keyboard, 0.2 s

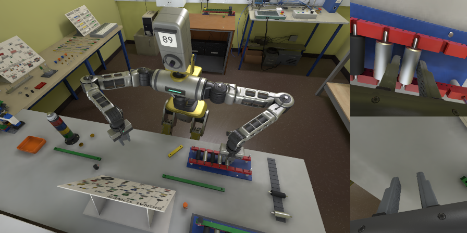R -296 737 492, 0 100 0, -72 0 -70, 28. L 256 834 417, -1 100 -1, 97 0 -23, 29. Base. Camera 1665, -3 74 67, 100 4 0

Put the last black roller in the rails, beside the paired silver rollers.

L> r1 z9
